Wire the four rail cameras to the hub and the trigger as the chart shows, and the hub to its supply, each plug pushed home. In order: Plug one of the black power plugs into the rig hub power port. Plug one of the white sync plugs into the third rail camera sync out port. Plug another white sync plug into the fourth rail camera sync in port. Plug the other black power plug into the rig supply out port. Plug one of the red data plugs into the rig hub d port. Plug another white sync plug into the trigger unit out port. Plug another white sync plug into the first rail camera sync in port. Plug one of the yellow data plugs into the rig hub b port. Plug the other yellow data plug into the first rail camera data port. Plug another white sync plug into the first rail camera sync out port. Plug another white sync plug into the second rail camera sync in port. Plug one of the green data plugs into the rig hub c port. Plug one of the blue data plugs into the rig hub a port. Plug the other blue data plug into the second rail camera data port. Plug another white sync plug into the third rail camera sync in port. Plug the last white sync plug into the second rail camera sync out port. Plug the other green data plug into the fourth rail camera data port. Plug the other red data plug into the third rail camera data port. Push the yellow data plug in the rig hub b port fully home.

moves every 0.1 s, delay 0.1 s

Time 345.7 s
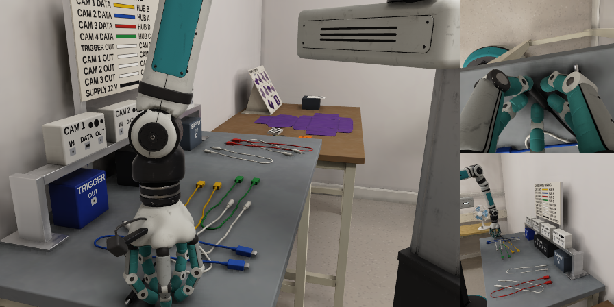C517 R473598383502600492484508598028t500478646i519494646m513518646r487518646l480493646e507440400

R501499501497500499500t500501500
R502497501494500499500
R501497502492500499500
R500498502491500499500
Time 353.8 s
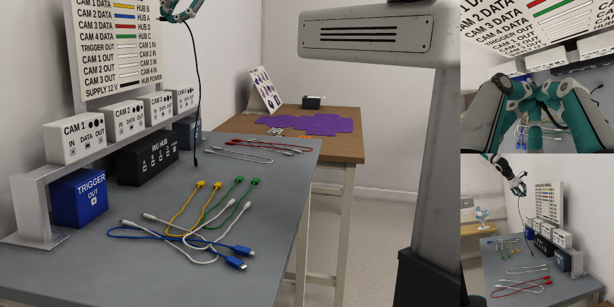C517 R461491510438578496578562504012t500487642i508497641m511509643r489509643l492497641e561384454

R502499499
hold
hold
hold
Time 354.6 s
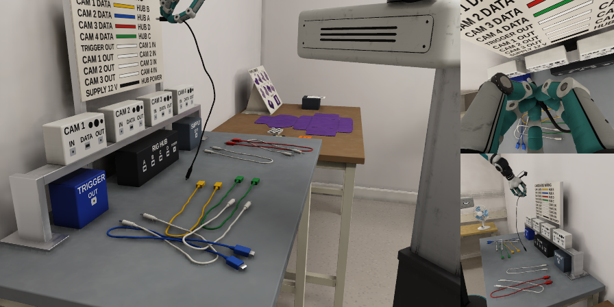C517 R461491510438578496578562504012t500487642i508497641m511509643r489509643l492497641e561384454

R512540510m492496496r508496496l502501499
R512543511m493496496r507496496
R511544509t500501499i498501498
R510543506r507496496
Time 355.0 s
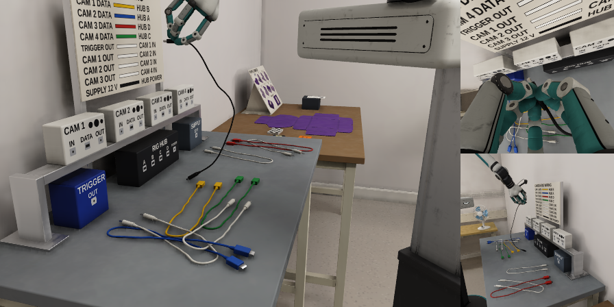C517 R465507514438578496578562504012t500487642i508497641m511509643r489509643l491497641e556389462

R510543506i498501499l502501499
R510542506m493497496l501501499
R509542506i498501499r507497496
R510542506t500502500
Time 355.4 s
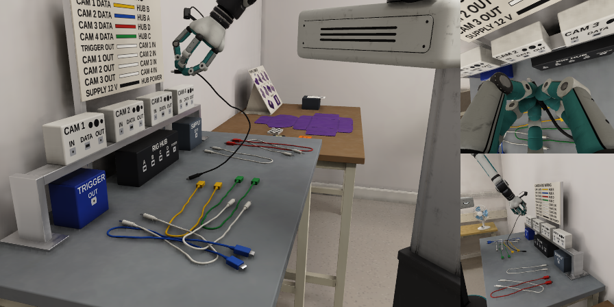C517 R468526517438578496578562504013t500486642i508497641m511509643r489509643l491497641e549397472

R511544506m493497497
R510544506
R509544506
R508543507
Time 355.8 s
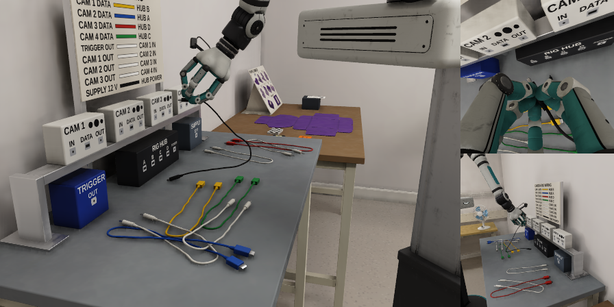C517 R472545519438578496578562504013t500487643i508497641m511510643r489509643l491497641e544408482

R509543507
R511543506t500501499
R511542507
R510539508
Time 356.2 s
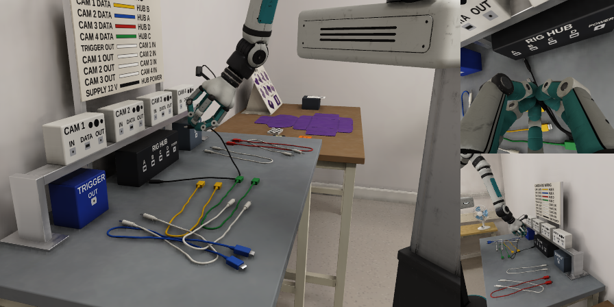C517 R475564522438578496578562504013t500487643i508497641m511510643r489509643l491497641e540423491

R507530506
R505520504
R504511502
R504506500
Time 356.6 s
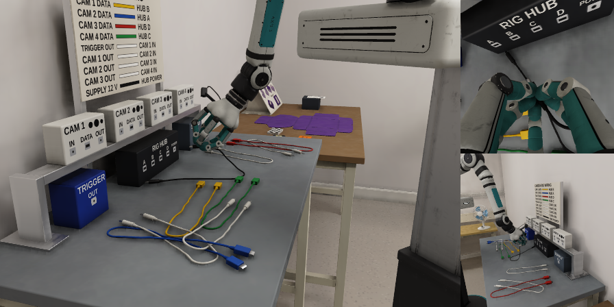C517 R478578525438578496578563504013t500487643i508497641m511510643r489509643l491497641e539434497

R503503500
hold
hold
hold
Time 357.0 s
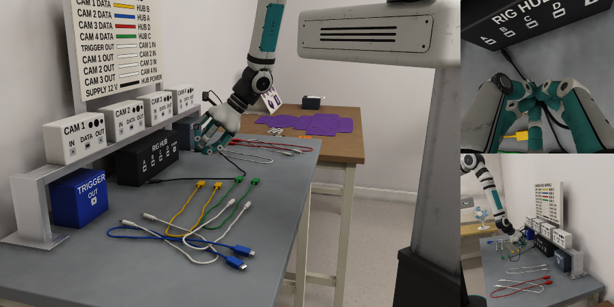C517 R478580526438578496578562504013t500487643i508497641m511510643r489509643l491497641e539436498

R501498499
hold
R500498499
hold
R501498500
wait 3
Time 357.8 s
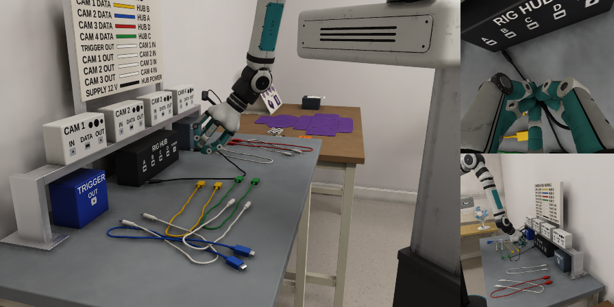C517 R478580526438578496578562504013t500487643i508497641m511510643r489509643l491497641e539436498

hold
B501500500
B503500500
B504501500
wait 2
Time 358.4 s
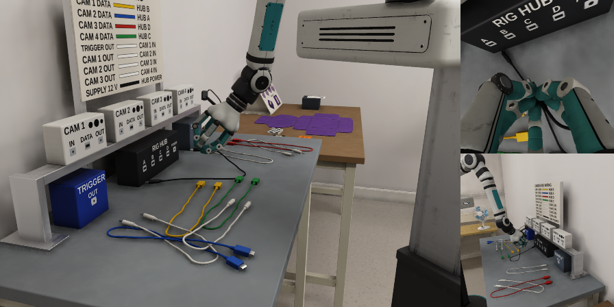C517 R477580526438578496578562504013t500487643i508497641m511510643r489509643l491497641e538436499

hold
hold
hold
hold
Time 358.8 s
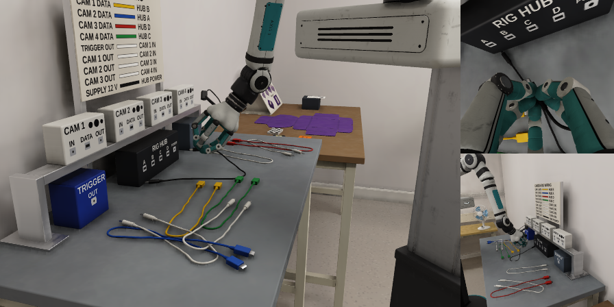C517 R477580526438578496578562504013t500487643i508497641m511510643r489509643l491497641e538436499

hold
hold
R499483499
R496466500500501500500
R496455501500502501500
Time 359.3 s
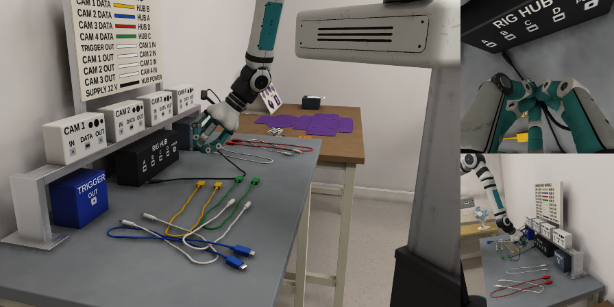C517 R477578526438578496578562504013t500487643i508497641m511510643r489509643l491497641e538434498

R497452501500502501500
R498449502500502501500
R498448501
R496447501500502500500
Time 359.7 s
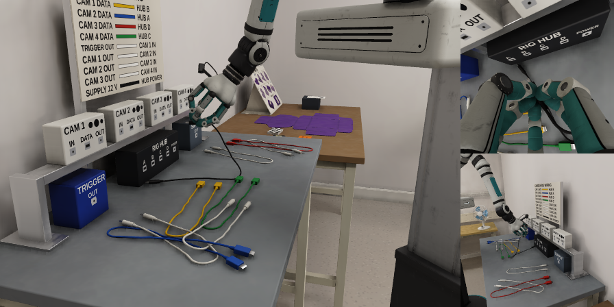C517 R475558527437577498577563502013t500487643i508497641m511510643r489509643l491497641e542418491

R494445502500502500500
R495443502499502501500
R497442503499502501500
R496441505500502501500
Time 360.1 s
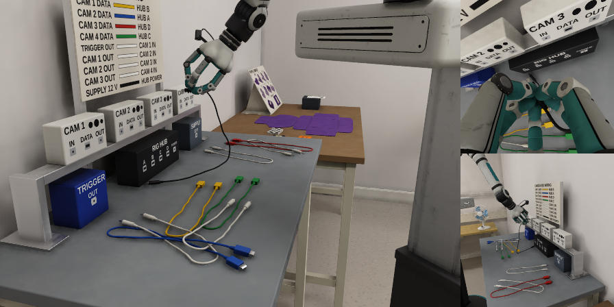C517 R472534528436577500577564500013t500487643i508497641m511510643r489509643l491497641e548403481

R498446507500503501500
R513476514500505501500
R529510521500507502500
R537536519500507502500
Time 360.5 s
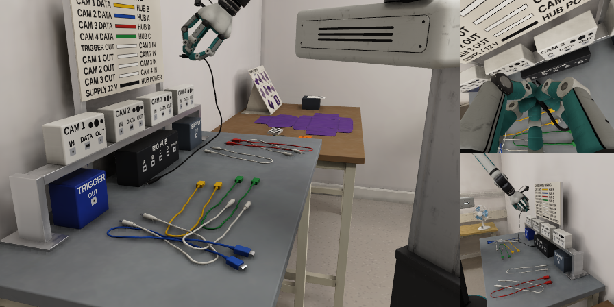C517 R473515532436576504576565496013t500486643i508497641m511510643r489509643l491497641e555394473

R537546513500506501500
R535551507500505501500
R533553504500505501500
R530554503501505501500
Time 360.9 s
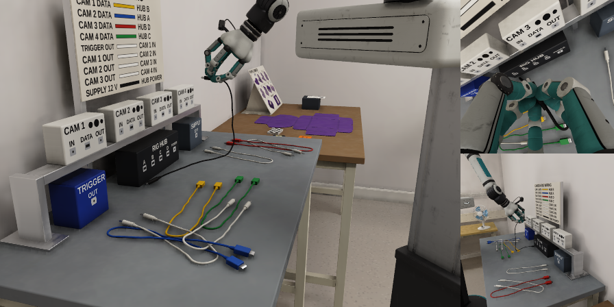C517 R488533539434575509574566489013t500486643i508497641m511510643r489509643l491497641e556401484

R525554504501504501500
R509555508501504502500
R491556511501504502500
R476552512501503501500
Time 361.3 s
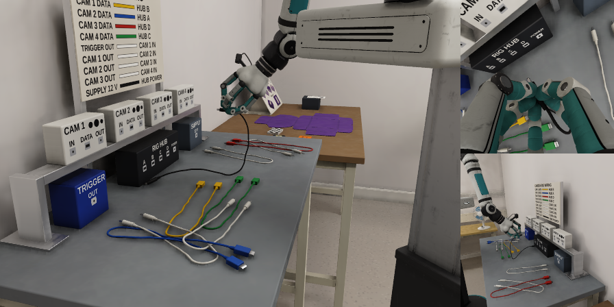C517 R496557541433573514572568484013t500486643i508497641m511510643r489509643l491497641e555417498

R468544512501502502500
R463538513501502502500
R462534514501502502500
R462528514501502501500
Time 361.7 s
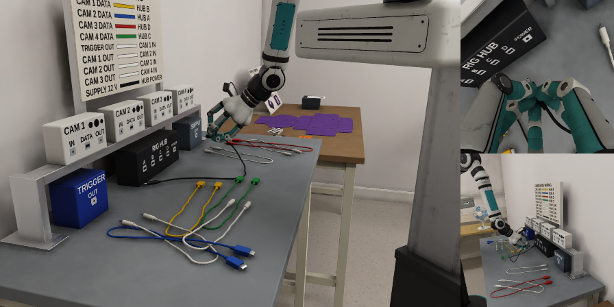C517 R484578547432572516570570482013t500486643i508497641m511510643r489509643l491497641e545438504

R464522512
R471513508500501501500
R480507505
R488502504
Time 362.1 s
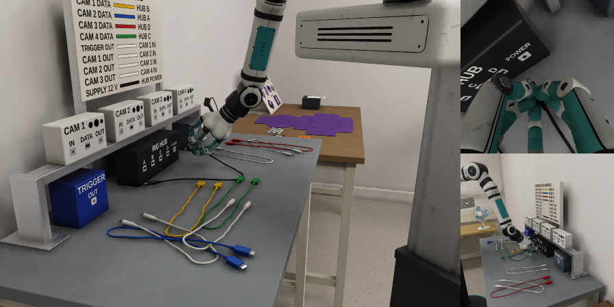C517 R469589552432571518569570481013t500486643i508497641m511510643r489509643l491497641e537453503

R493500503
R497499501
hold
hold
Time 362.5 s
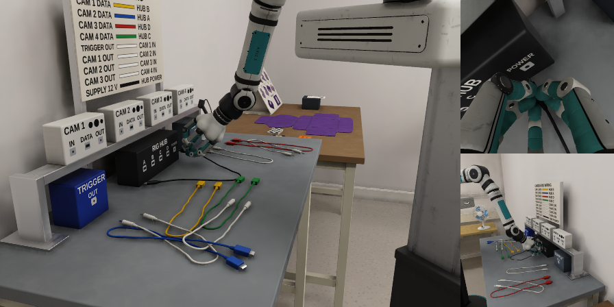C517 R465590553432571518568571481013t500486643i508497641m511510643r489509643l491497641e536455503

R501498500
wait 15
R499498502500501499500
R497498505500502498500
R496498505499502498500
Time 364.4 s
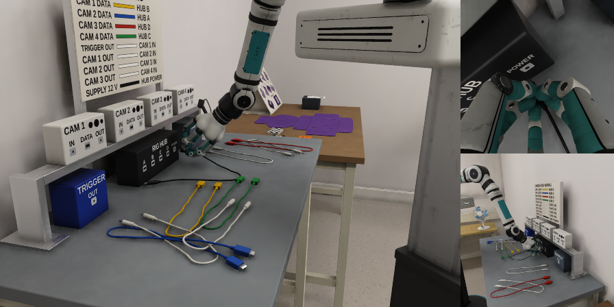C517 R465590554432571518569570481013t500486643i508497641m511510643r489509643l491497641e536455502

R497499503499502498500
R497498502500501499500
R497499500
R498499500
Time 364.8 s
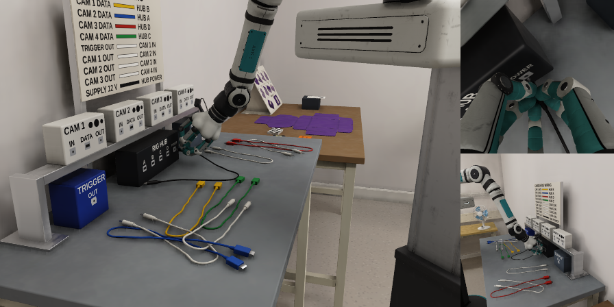C517 R463589556435573519570568478013t500486643i508497641m511510643r489509643l491497641e534456502

R498499500
R498499500
R499499500500500500500
hold
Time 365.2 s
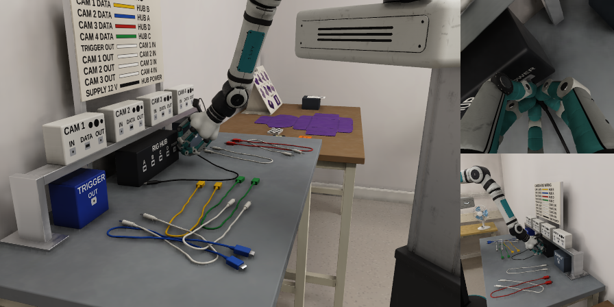C517 R461590556435573519570568479013t500486643i508497641m511510643r489510643l491497641e534456501

hold
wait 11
Rt500499500i502500501m495499498r505499498l498500501
R498499500500500501500t500502499i498501499m493496496r507496496l502501499
R498499501501500502500i497501498r508495496
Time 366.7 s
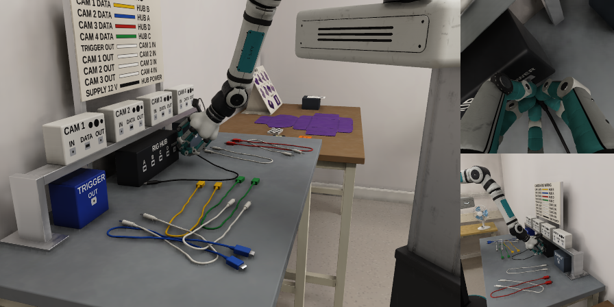C517 R461590556435573519570568479014t500486643i509497641m512510644r489510643l490496641e534456501

R498499501501500502500m492495495l503502498
R498499500500500502500
R497499500
R497499501501500502500t500502499
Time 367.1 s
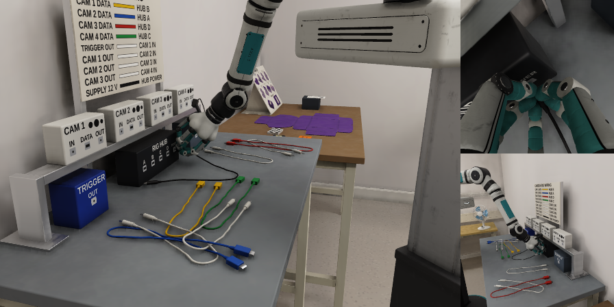C517 R460590556433572520569570479013t500487643i508497641m511510643r489510643l491497641e534458501

R497499501t500500501i501500501m494498498r505498498l499500501
Rt500501500i499500500m494497497r506496497l501500500
Rt500501499i499501499r507496496
R500498500500500501500t500499500i502500501m496499499r505499498l498500501
R502498499t500495502i508498503m499504501r501503501l493498503
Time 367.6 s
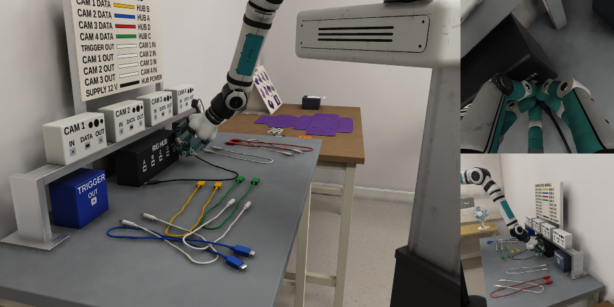C517 R459590557432571520568571479014t500486643i508497641m511510643r489510644l491497641e534458501

R504498498501500502500t500490503i515495505m503509503r497509502l486496505
R506498497t500490503i514496505m503510503r496510503l487496505
R508500497500500502500m503510502r497510502l491497503
R509500497501500502500m502505501r498504501
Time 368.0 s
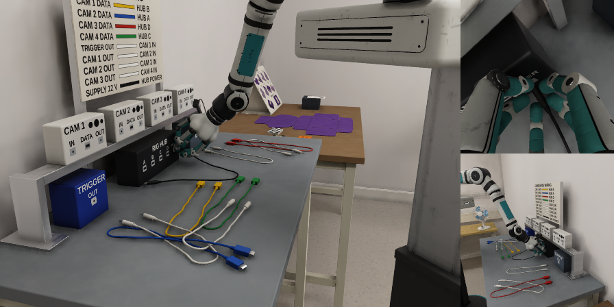C517 R460590556431569521567572480028t500477646i520494645m514517646r487517646l480494646e534458502

R509501497501500502500m501501500
R507499498m500499500r500499500
R504499498
hold
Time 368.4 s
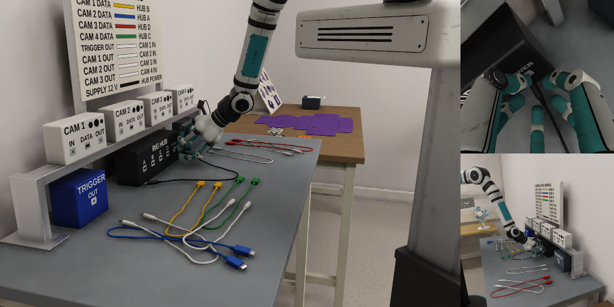C517 R463590555429568521565574480036t500475647i524493647m515521647r485521647l476492647e535458503

hold
hold
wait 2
R501500500
hold
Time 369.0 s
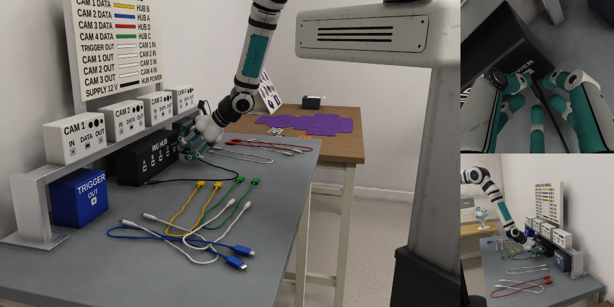C517 R463590555429568521565574481035t500475647i524493647m515521647r485521647l476492647e535458503

hold
hold
R503500499t500502500i498501500m499499500r501498500l502501500
R504501498t500506500i494502500m497496500r503496500l505502500
R502501498t500509500i491503500m495493500r505493500l509503500
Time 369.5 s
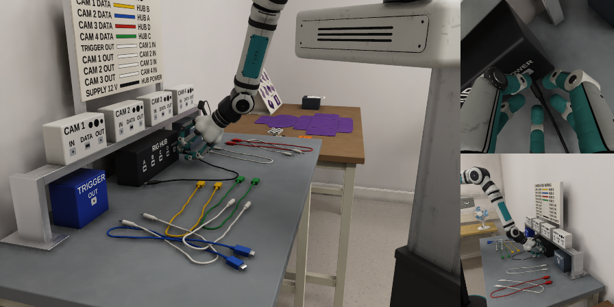C517 R463591555429568521565574481035t500475647i523493647m515521647r485520647l476492647e535458503

R500500499t500510500i494502500m494491500r506491500l511503500
R499499500t500506500i494502500m494491500l506502500
R499499500t500506499i494502499m496495499r504495499l506502499
R499498500t500503499i496501498m497497498r503497498l504502498
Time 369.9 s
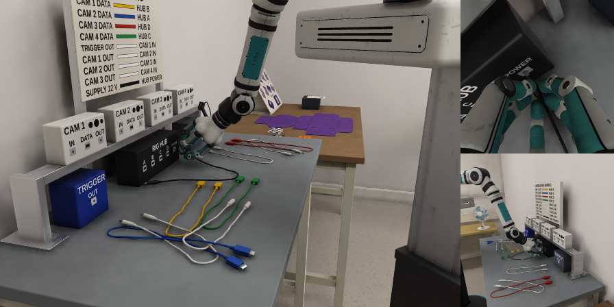C517 R463591555429568521565574480015t500485647i516495647m510513648r490513647l486495647e535459503

R499498501t500507497i491503495m494492494r507492495l510503495
R498497501m493491494r507491494l509503495
R499497501t500507496i493502496r507491494l509503495
R498496501t500507496i493502496m492490493r508490493l509502495
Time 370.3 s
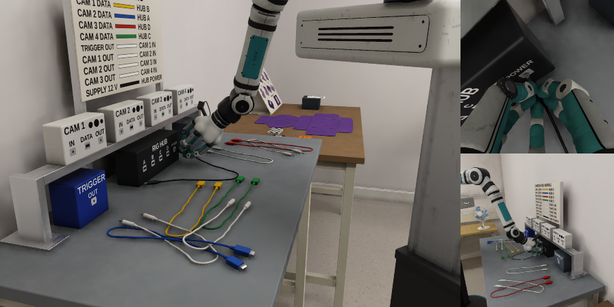C517 R463591555429568521565574480012t500488646i510497645m510511647r491511647l491497645e535458503

R498496501t500508496i492502496m491490493r508489493
R498496500t500508496i491502495m490489492r509489492l510503494
R498496500t500508495i490503494m490488491r510488491l511503493
R496496501t500509495i489503493m489487491r510487491l513503492
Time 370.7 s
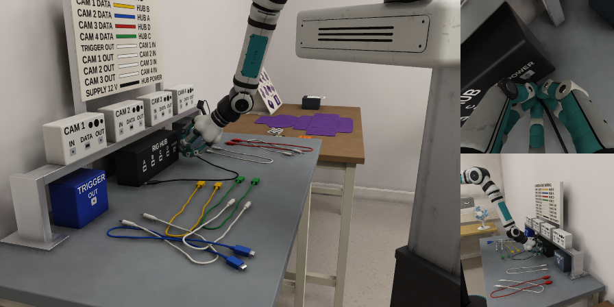C517 R463590555430568521565573480010t500489646i509498645m509511647r492511647l491498645e535458502

R493496502t500510494i488503492m488486489r511486489l514504491
R492496502t500510494i487503492m488485489r512485489l515504491
R492496502t500510494i487503491l515503490
R491496503
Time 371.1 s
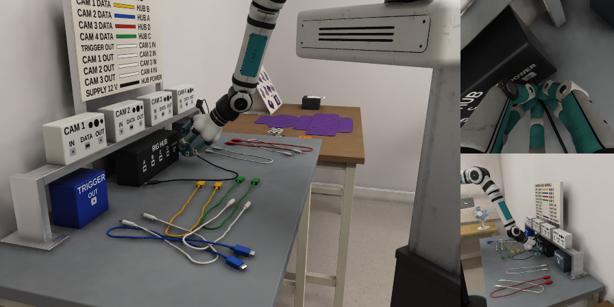C517 R462590555430568521565573480009t500491645i509499644m509511646r492511646l492499645e535458502

R490496503
R491497502
R489497502
R489497503
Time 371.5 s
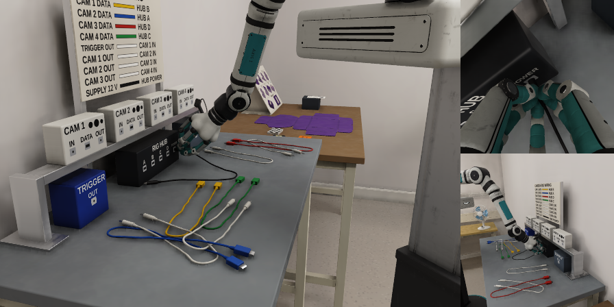C517 R461589556430569521565573480008t500491645i509499644m510510646r492511646l492499644e534458502

R489498504i487502492
R489498503
R491498502
R495499501
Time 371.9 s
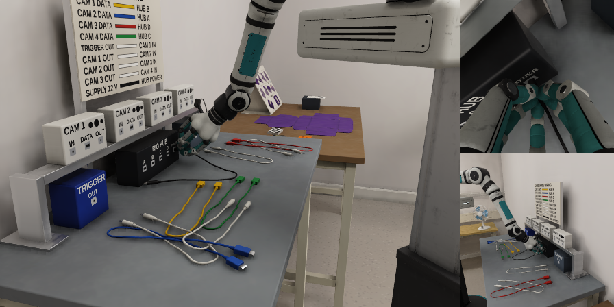C517 R461589556430569521566573480008t500491645i509499643m510510646r492511646l492499644e534458502

R499500500t500507496i490502494m490489492r509488492l511502493
R500500499t500502499i496501498m497496498r503496498l504501498
R500499499t500500499i500501500m500501500r500501500l500501500
R502499499t500500499i501500500l499500500
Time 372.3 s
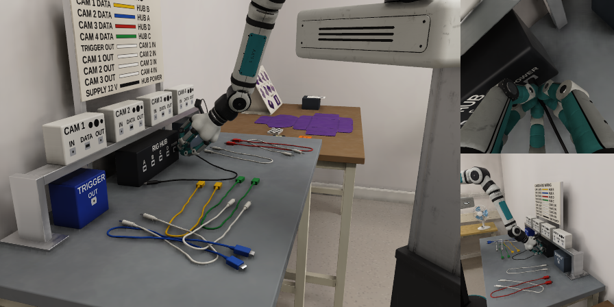C517 R461589555430568521565573480009t500490645i509499644m510510646r492511647l492499645e534458502

R504499499t500501499i499500499r501499499l501500499
R505500498i499500499r501499499l501500499
Rt500499499i501500499m500501499r500501499l499500499
Rt500495500i506498500m502504499r497504499l494498500
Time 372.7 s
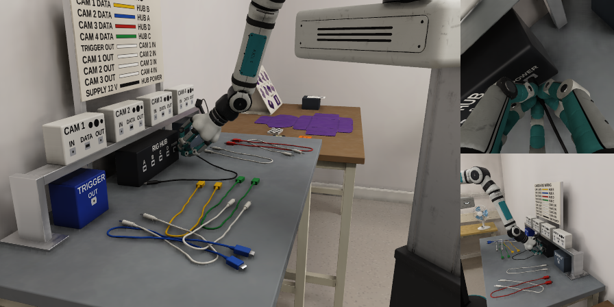C517 R462589555429568521565574481013t500489645i510498644m511512647r491513647l490499645e535457502

Rt500490501i512495502m504507500r495506500l490496501
Rt500488501i513495502m505509500r494508500l487494502
Rt500490501i509496502m503506501r496505501
Ri505498501
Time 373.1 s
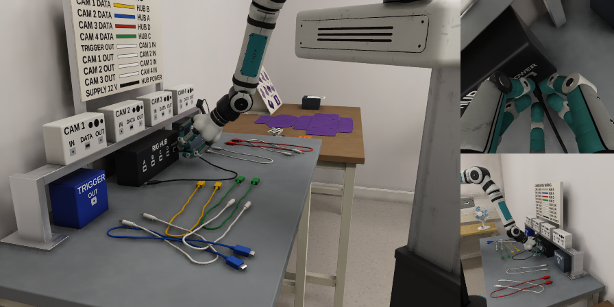C517 R462589555429568521565574481027t500480646i520494645m514518646r487518646l482495645e535457502

R502497499r499501500
R505488498
R509478496500501500500t500498501i502499501m501501500r499502500l498499501
R518475496499504498500t500498500l498499500
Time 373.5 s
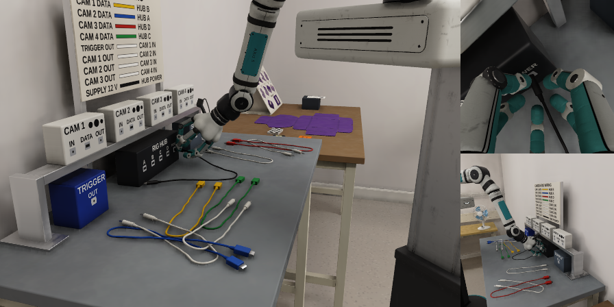C517 R463588555429568521565574480036t500474646i524493646m515521647r485521647l476492646e535455502

R527478496498508497500m501502499l498499500
R536482496498512496500t500498500i503499500m502502500r498502500l497499500
R542486496498514494500t500499500i502499500m501502500r499501500l498499500
R544489495497516493500t500497500i503499500m502503500r498503500l497499500
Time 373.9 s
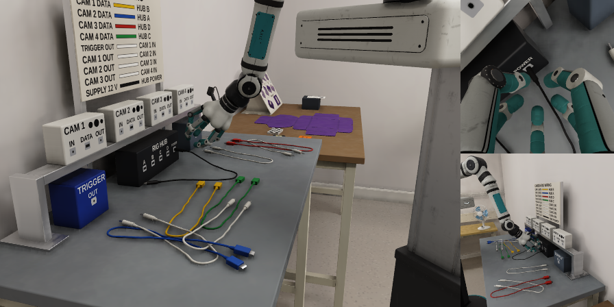C517 R473579553435571527565571472040t500472647i526492647m516522646r484522647l474491647e538442501

R544490493496517493500
R542491492496516494500
R537491493496514495500
R528494495497510496500
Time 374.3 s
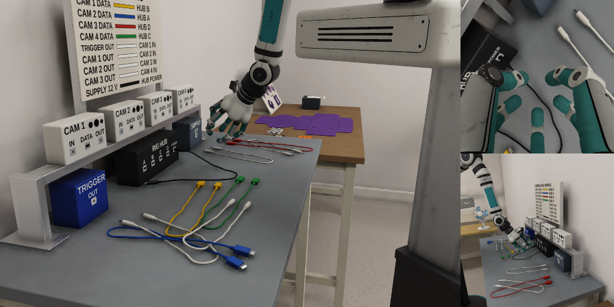C517 R492575551449578537562563453046t500469647i529491647m518525646r482525647l471491647e542430499

R518496497498507497500
R511498498499504499500
R507498499499502499500
hold
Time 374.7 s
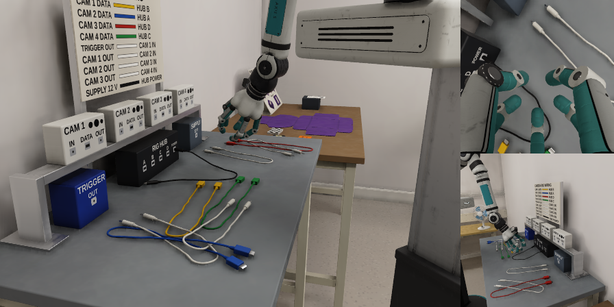C517 R501573549457581540559559444046t500469647i529491647m518525646r482525647l471490647e545425498

R502499500500501500500
hold
hold
hold
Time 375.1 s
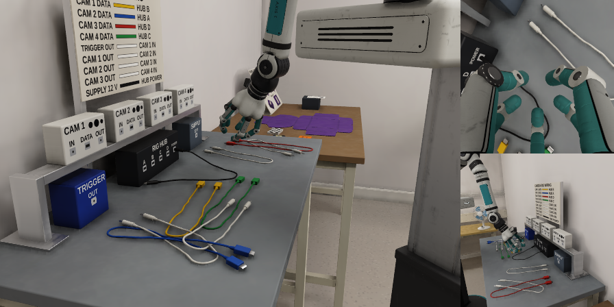C517 R502573550458581540558558443046t500469647i529491647m518525646r482525647l471490647e545425498

B506501500
B517503500
B528506500
B535507499
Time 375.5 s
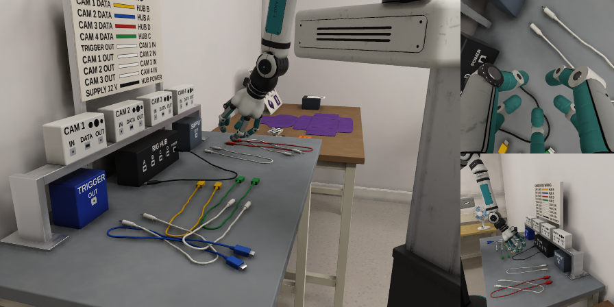C517 R500572551458581540558559443046t500469647i529491647m518525646r482525647l471490647e543425500

B537507499
R501499500 B535507500
B529506500
B519503500
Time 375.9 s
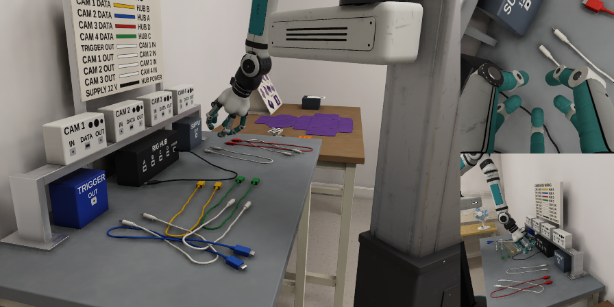C517 R490573565458581540558558443046t500469647i529491647m518525646r482525647l471490647e533425512

B508501500
hold
hold
hold
